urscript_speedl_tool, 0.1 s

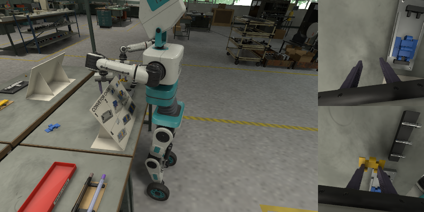R -301 652 1423, -3 94 -34, 100 0 -9, 42. L -377 660 1154, 0 100 1, 98 0 20, 56. Base. Camera 736, 3 55 84, 100 -5 0

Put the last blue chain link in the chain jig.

speedl(in_tool([-0.072, 0.032, 0.025, 0.00, 0.00, 0.00]), a=5) # right
rq_move(196) # right
speedl(in_tool([-0.158, -0.219, -0.003, 0.00, 0.18, -0.51]), a=5) # left
rq_move(144) # left
set_base([0.000, 0.000, 0.00])
